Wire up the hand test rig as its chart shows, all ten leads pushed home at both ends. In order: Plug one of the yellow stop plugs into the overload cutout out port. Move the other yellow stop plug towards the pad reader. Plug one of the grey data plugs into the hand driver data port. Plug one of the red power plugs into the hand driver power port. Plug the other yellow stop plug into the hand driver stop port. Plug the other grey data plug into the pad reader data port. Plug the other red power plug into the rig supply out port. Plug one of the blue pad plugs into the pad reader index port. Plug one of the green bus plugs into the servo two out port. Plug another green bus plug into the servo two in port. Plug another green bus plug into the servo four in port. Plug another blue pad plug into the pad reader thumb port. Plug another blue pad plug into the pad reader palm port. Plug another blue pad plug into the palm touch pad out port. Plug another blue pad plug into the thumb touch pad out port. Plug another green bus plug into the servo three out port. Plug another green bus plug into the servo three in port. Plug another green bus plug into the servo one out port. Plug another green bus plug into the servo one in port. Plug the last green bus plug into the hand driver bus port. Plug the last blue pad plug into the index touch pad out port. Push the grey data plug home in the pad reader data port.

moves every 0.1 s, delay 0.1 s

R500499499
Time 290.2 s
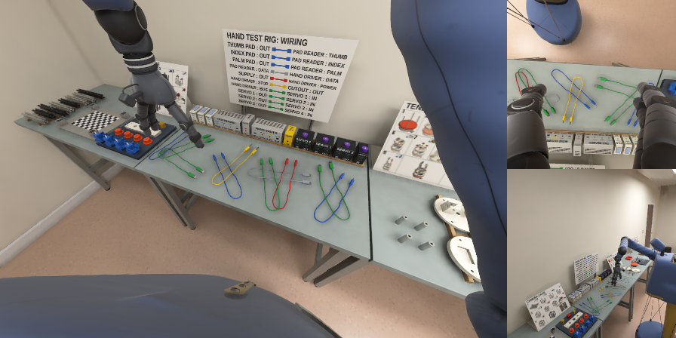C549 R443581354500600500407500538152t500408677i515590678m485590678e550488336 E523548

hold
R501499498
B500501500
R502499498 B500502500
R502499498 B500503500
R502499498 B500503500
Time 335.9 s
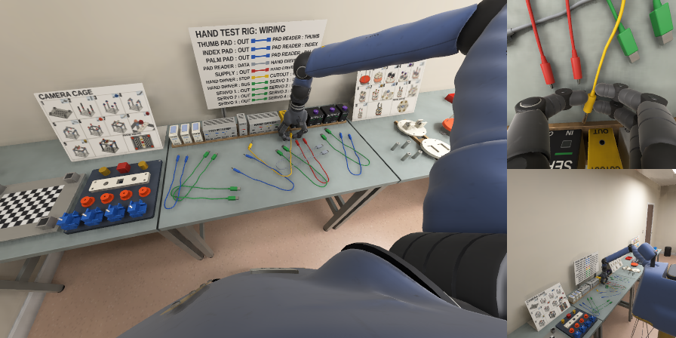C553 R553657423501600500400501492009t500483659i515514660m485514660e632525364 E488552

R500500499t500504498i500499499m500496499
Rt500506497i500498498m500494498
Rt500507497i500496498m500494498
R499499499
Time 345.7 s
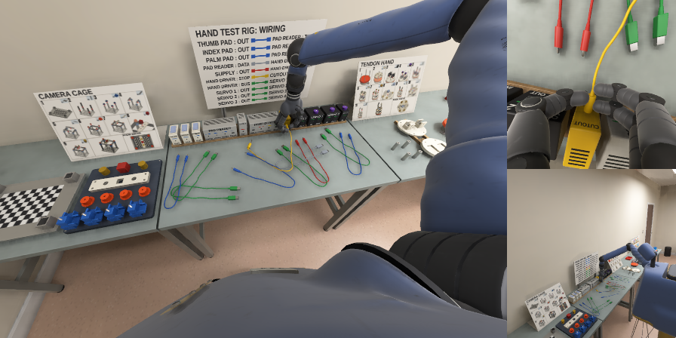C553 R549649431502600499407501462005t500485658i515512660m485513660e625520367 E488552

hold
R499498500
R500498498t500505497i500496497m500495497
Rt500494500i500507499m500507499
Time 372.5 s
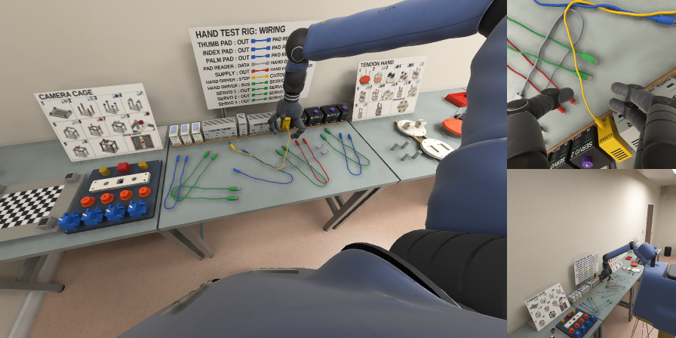C553 R542637408501600501416500554060t500459668i515541670m485542670e633516361 E488552

R529496501500516499500t500498504i500502504m500502504e520504487
R528496501500516499500t500500503i500502504m500502504
R527496501500516500500t500498504i500502504m500502504
R527496501500516500500t500497504i500502503m500502503
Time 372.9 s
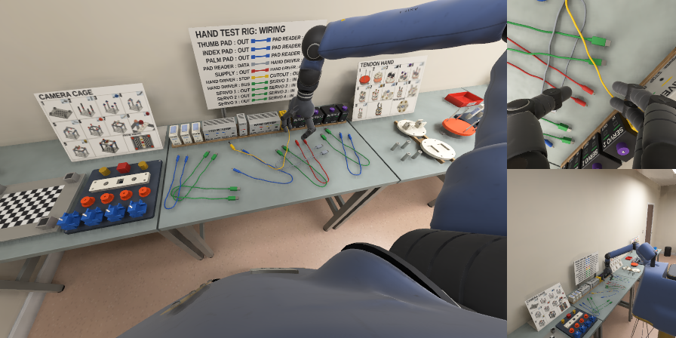C553 R555636409501600500432500574067t500455673i515545675m485545675e643518355 E488552

R528496502500516499500t500496503i500503502m500502502e517504487
R527497502500516499500t500496501i500503501m500503501
R527498502500516500500
R528499502501515500500t500498500i500502500m500503500
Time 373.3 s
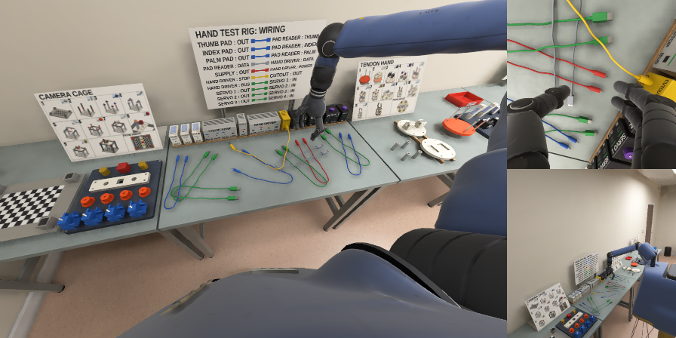C553 R568635410500600500452500588075t500450677i515548678m485548678e651520348 E488552

R526506501501512499500i500502500e514508489
R523514501500508499500t500499500
R519521502500504500500
R516524503
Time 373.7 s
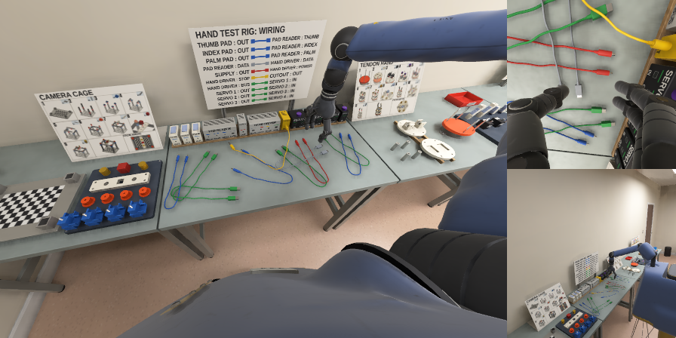C553 R579638412500600500470500595079t500449677i515550678m485550678e657524343 E488552

R511518502
R506509500
R502503498
hold
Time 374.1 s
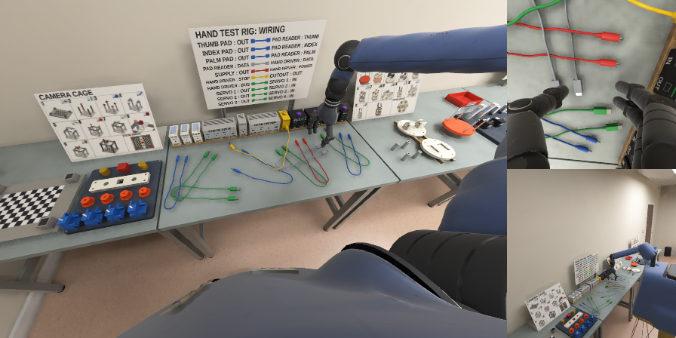C553 R585647413500600500470500596080t500448677i515550678m485551678e660529342 E488552

hold
hold
R499500500e498498502
R498502499
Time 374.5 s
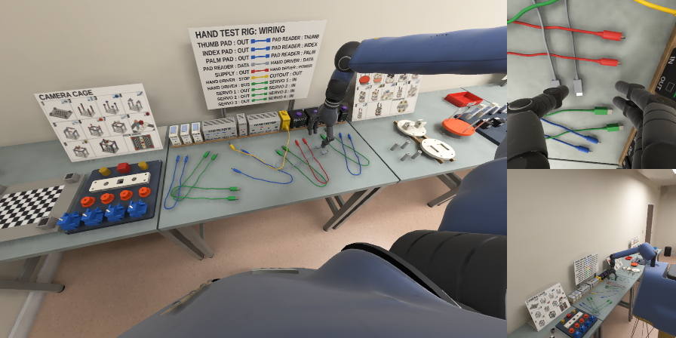C553 R585647413500600500470500596080t500448677i515550678m485551678e660529342 E488552

R497504499500501500500
R498508498
R499508498
R500507496
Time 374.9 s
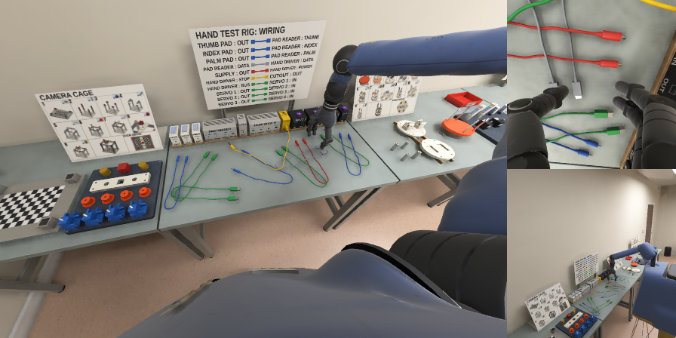C553 R584650413500600500471500596080t500448677i515550678m485551678e659530343 E488552

R501503492
R502500489
R502498488
R502498488
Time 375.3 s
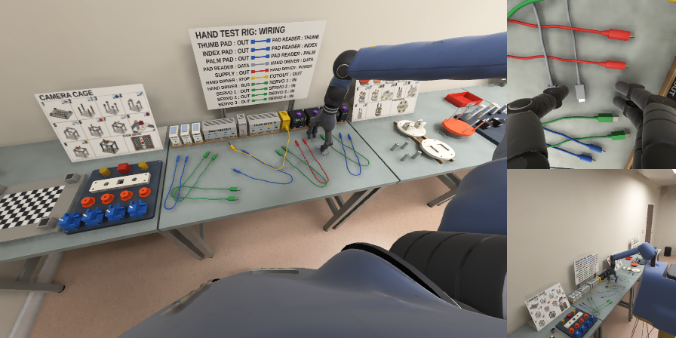C553 R585653410500600500471500596080t500448677i515550678m485551678e661531342 E488552

R502498489
R502498490
R501498492
R500499494
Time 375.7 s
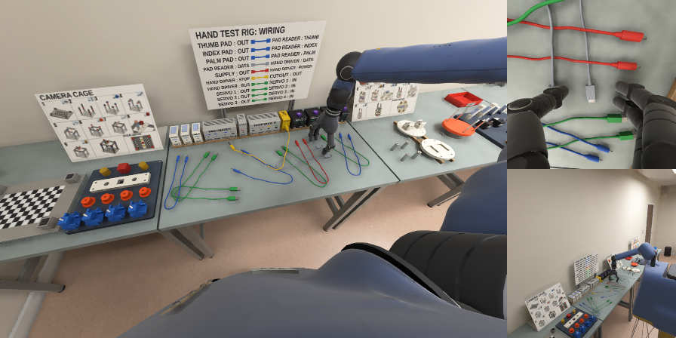C553 R586652405500600500471500596080t500448677i515550678m485551678e664532338 E488552

hold
hold
R499498499
hold
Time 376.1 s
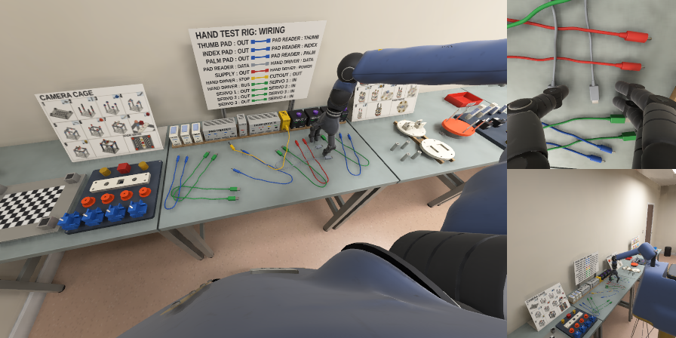C553 R587653405500600500471500596080t500448677i515550678m485551678e664533338 E488552

hold
R499497499
R499494500
R500489500e499495500
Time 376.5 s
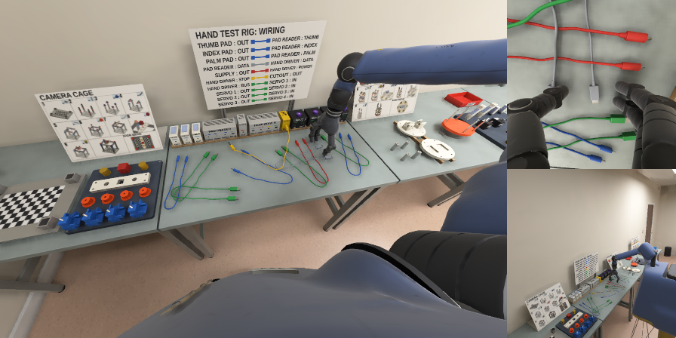C553 R586652405500600500471500596080t500448677i515550678m485551678e664532338 E488552

R500485499t500501500i500499500m500499500
R501486494500498500500t500505498i500495498m500495499
R503493486500496499500t500506497i500494497m500494497
R504498479500495499500t500510490i500488485m500488486
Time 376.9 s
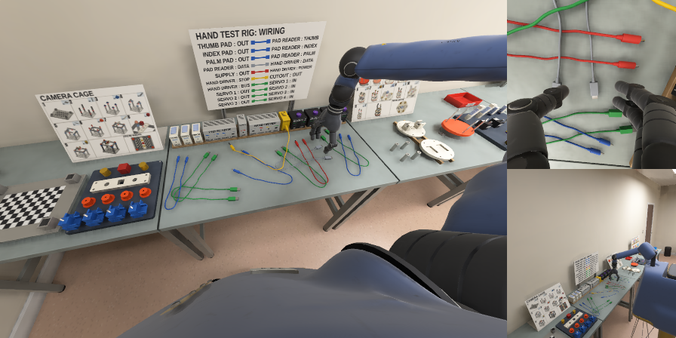C553 R587648403500600500469500595074t500452676i515547677m485548677e666531336 E488552

R504500475500494500500t500511486i500488484m500487483
R504501474500494500500t500511486i500489487m500489487
R504502474499494500500t500508492i500490495m500490495
R503505479499495500500i500490499m500490499e508504488
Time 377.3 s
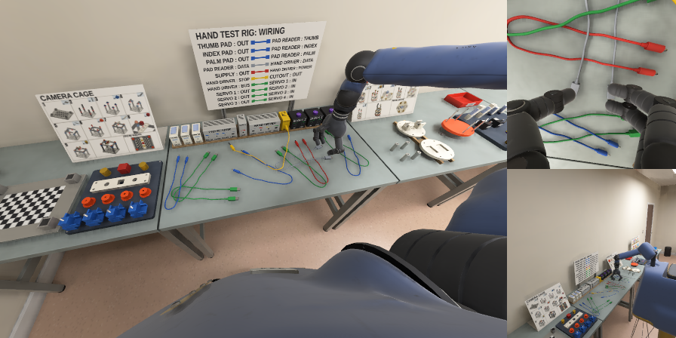C553 R589648394501600501462500593047t500464662i515533661m485533661e670533331 E488552

R502508485500496500500t500503499i500495500m500494500
R500507492t500504500i500495500m500495500
R500505496t500505500
R500503498t500503500i500500499m500499500
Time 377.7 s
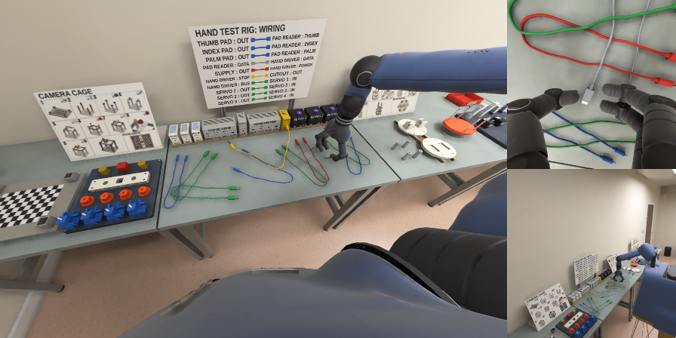C553 R590650388500600501456500590032t500470658i515525660m485524660e673533327 E488552

Rt500504499i500499499m500498499
Rt500503500i500499500m500499500
Rt500502499i500497500m500497499
Rt500504498i500495499m500496498
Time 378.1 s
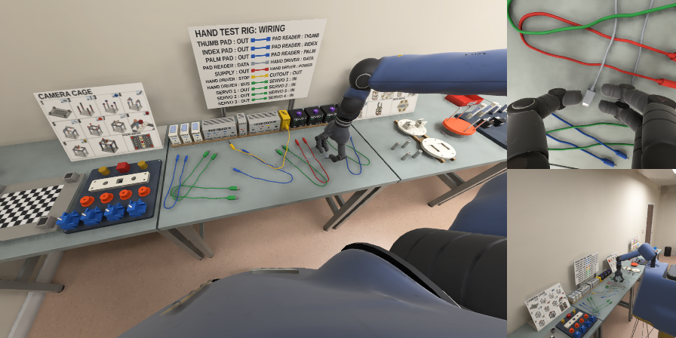C553 R590651387501600500457500590025t500475658i515523660m485522660e673533327 E488552

Rt500501500i500500501m500501500
R499499499i500502501
R499500499500503500500
R500502499500508500500t500499501i500501500
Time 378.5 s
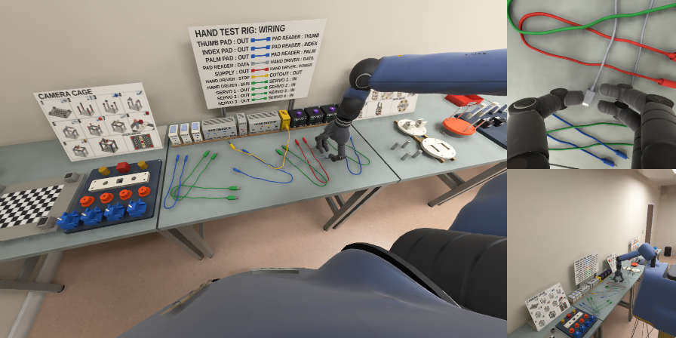C553 R590651388500600500457500590022t500477658i515521660m485521660e673533327 E488552

R501503498500510500500
R501504498500511500500
R500504498500509500500
R500504498
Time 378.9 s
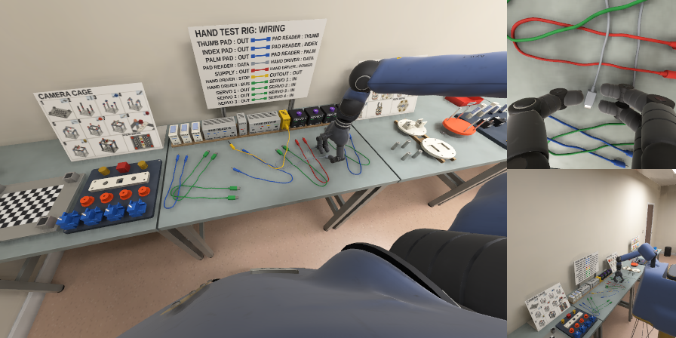C553 R591653387500600500470500595024t500476659i515522660m485522660e673535327 E488552

R500504499
R499503499
R499502499
R499503499
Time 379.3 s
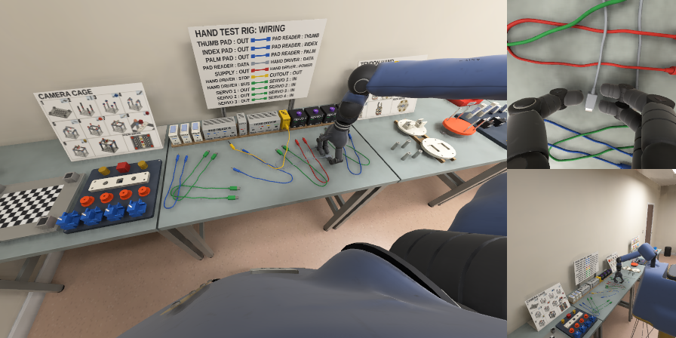C553 R591655387500600500473500596024t500476659i515522660m485522660e673536328 E488552

R499503499
R499502499
R500501499
R499498499
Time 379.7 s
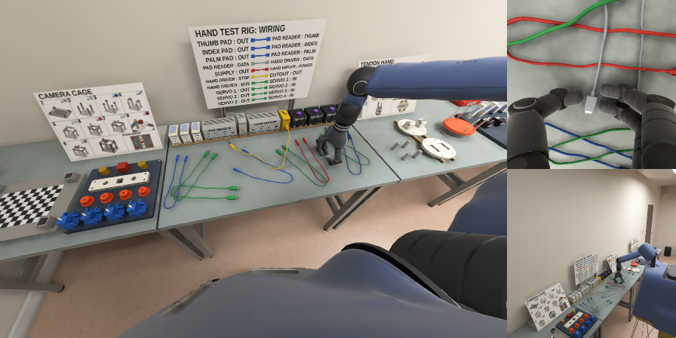C553 R591657387500600500473500596024t500476659i515522660m485522660e673536328 E488552

hold
Ri500501500
hold
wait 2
Rt500505500i500495500m500495500
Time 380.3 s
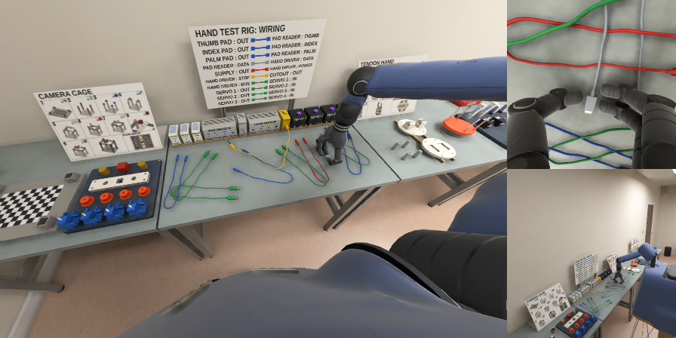C553 R591656387500600500473500596024t500476659i515523660m485522660e673536328 E488552

R500499499
Rt500505500i500495500m500495500
R499500499t500503500i500495500m500495500
Rt500503500i500495500m500495500
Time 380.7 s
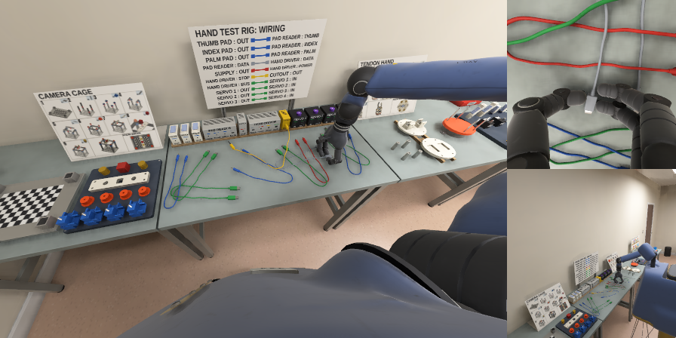C553 R591657387500600500473500596014t500481659i515518660m485517660e673536328 E488552

Rt500498500i500495500m500501500
Ri500495500m500501500
Ri500495500
R500499498i500495500
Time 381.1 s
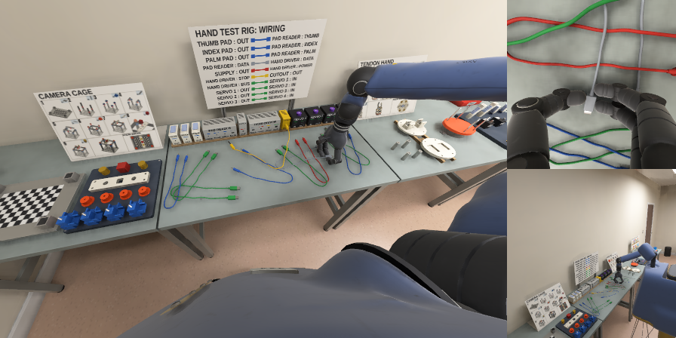C553 R591657387500600500473500596012t500480658i515512660m485516660e673536328 E488552

Ri500495500
Ri500495500
R499499499t500502500i500500499
Rt500504499i500499499m500498499
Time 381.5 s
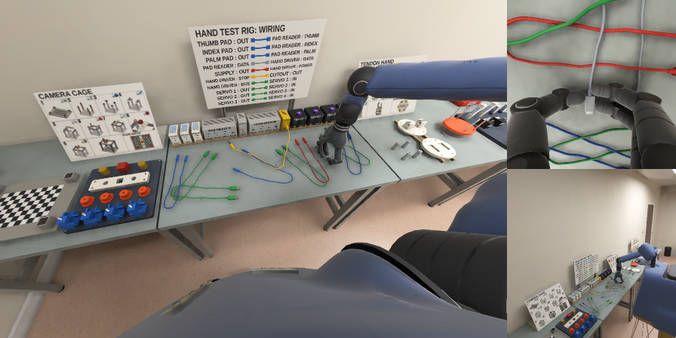C553 R591657387500600500473500596011t500479659i515508660m485517660e673536328 E488552

Rt500507497i500497498m500496498
Rt500509496i500494497m500493497
hold
Ri500494497
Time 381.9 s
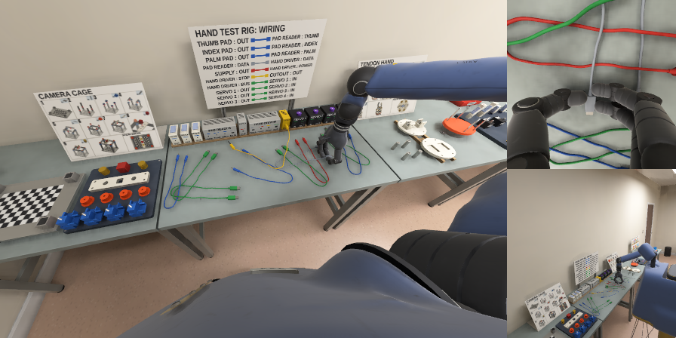C553 R591657387500600500473500596008t500482658i515509660m485516660e673536328 E488552

hold
hold
R499497499
R499494499
R499488499
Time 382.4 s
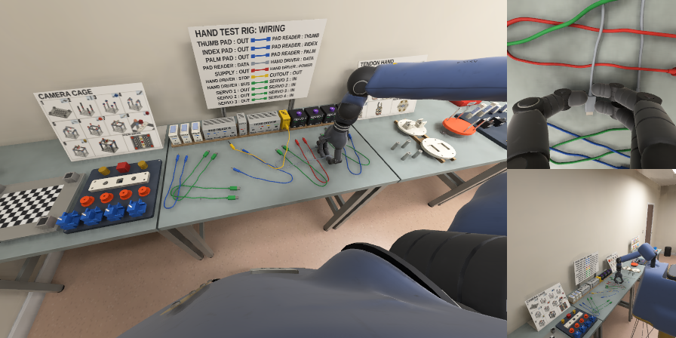C553 R591656387500600500473500596008t500482658i515509660m485516660e673536328 E488552

R500483498t500508497i500493497m500493497
R499478498
R497475500500499500500
R493476500500497500500t500508496i500492496m500493497
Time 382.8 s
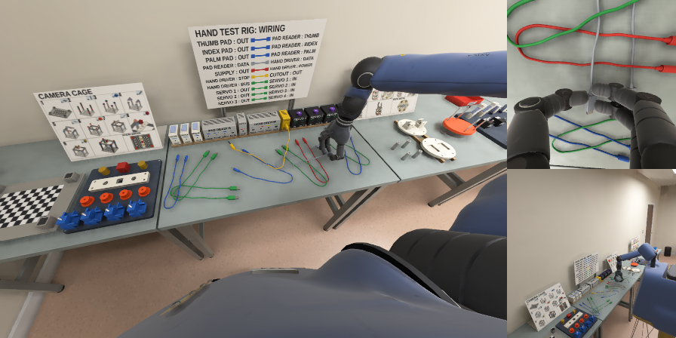C553 R591648387500600500473500596005t500484658i515509660m485515660e674535326 E488552

R487479500500494500500e495490504
R480484501500491501500
R475489502500488501500
R472492503500486501500
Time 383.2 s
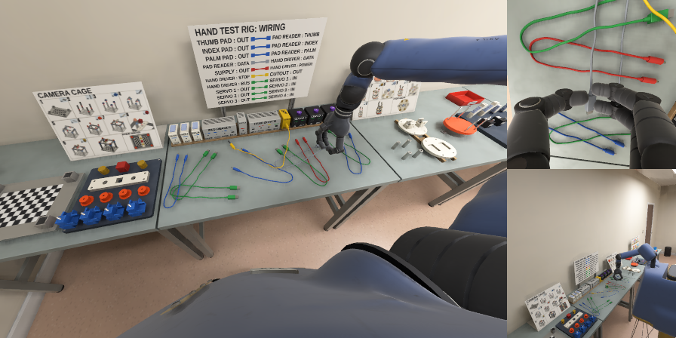C553 R584640388499600500463499593005t500484658i515508661m485515660e672530328 E488552

R470493503500485502500
R469493502500484502500e485491517
R470493502500485502500
R469494502500485502500
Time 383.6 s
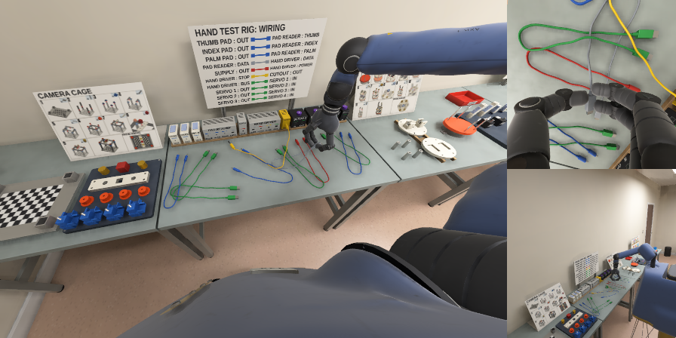C553 R570638389497600500440498580005t500484658i515508661m485515660e663525338 E488552

R468495502500485502500
R469495503501485502500e483493516
R469496504501485502500
R469497505500485502500
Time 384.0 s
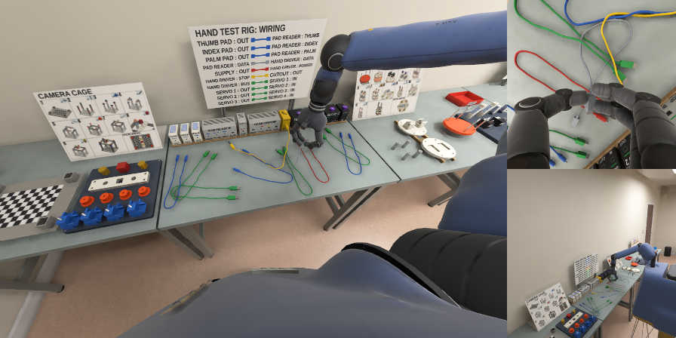C553 R556637391494600499423496564005t500484658i515508661m485515660e654522346 E488552

R470498506500485502500
R471499507501485503500e482497515
R471499509501485503500
R471500510501485502500
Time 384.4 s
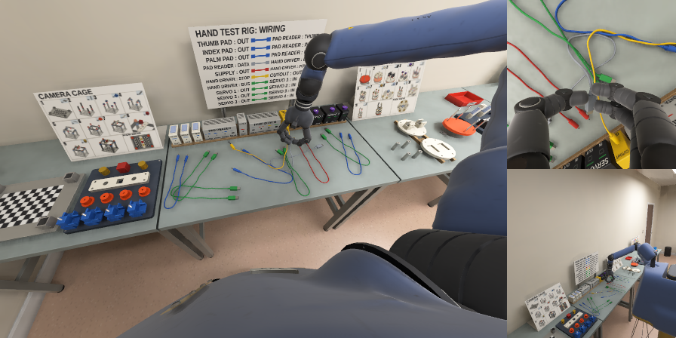C553 R545637394492600498412494547005t500484658i515508661m485515660e647521352 E488552

R471502509501485502500
R471502509500485502500
R471501509500484502500e476498515
R470500509501485502500
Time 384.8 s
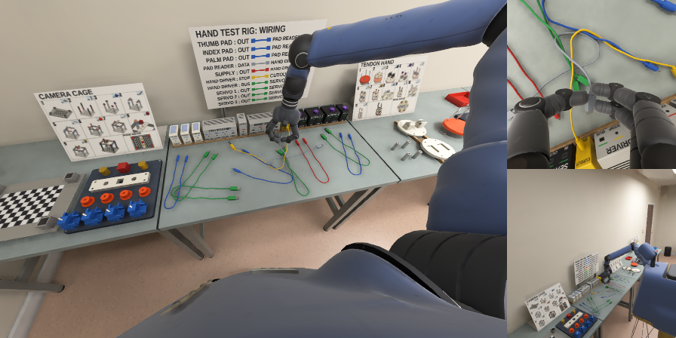C553 R532639399490599496403492524005t500484658i515508661m485515660e636520360 E488552

R471500508501485502500
R472500509501485502500
R472500510501485502500e476499513
R471501510501485502500
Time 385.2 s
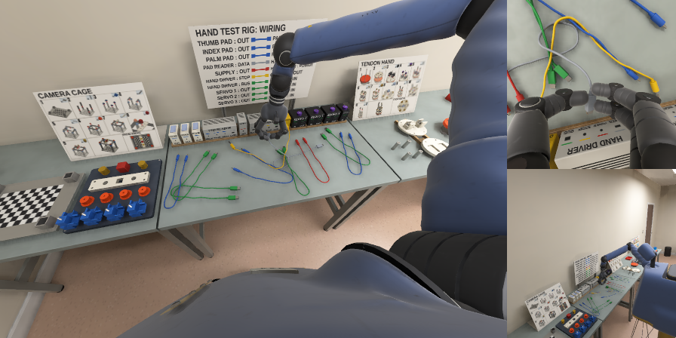C553 R518639404489599494401489498005t500484658i515508661m485515660e622517368 E488552

R472502510501486502500
R475506511501488502500
R480509511500491501500
R488514511500495501500e483508509
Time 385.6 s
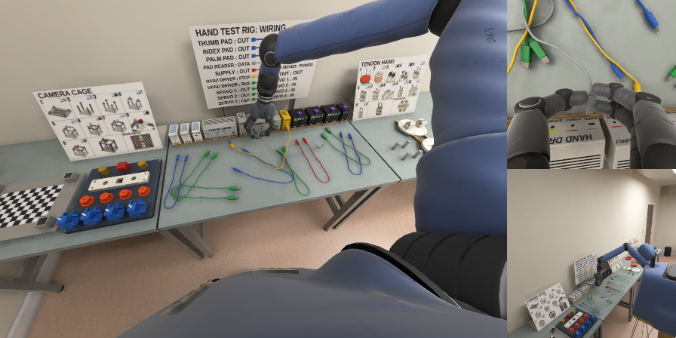C553 R508641408488599492403487481005t500484658i515508661m485515660e614518372 E488552

R494516512
R497511513
R497504512
R497500508
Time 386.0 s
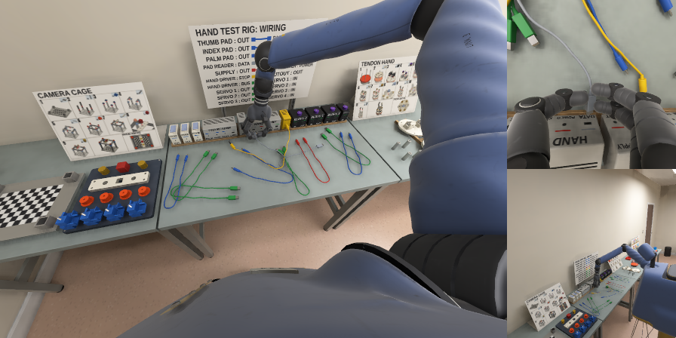C553 R505647415487599491403486478005t500484658i515508661m485515660e607521375 E488552

R498498505
R499498502501500500500
hold
hold
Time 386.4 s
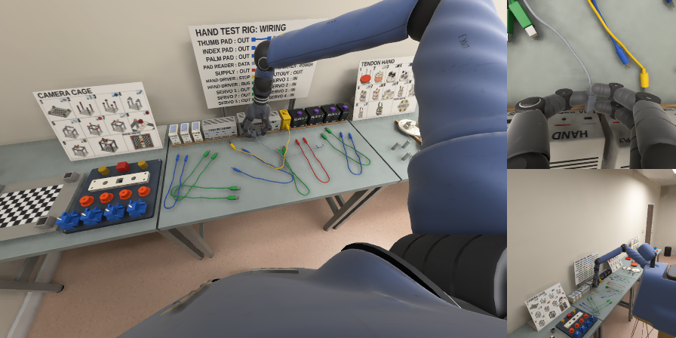C553 R505647416487599492403486478005t500484658i515508661m485515660e606521376 E488552

R499498499500500501500
R499498499500500502500
R501498499499500505500
R501498499498501508500
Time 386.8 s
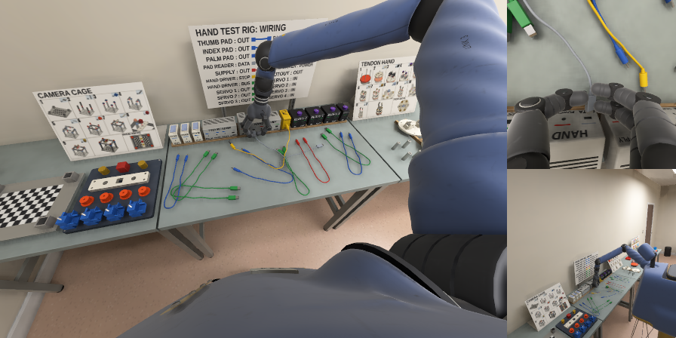C553 R505647416485598492404483478005t500484658i515508661m485515660e607522375 E488552

R502497499498501510500
R502497498497501511500
R501497498497500512500e526515491
R501498499497500512500
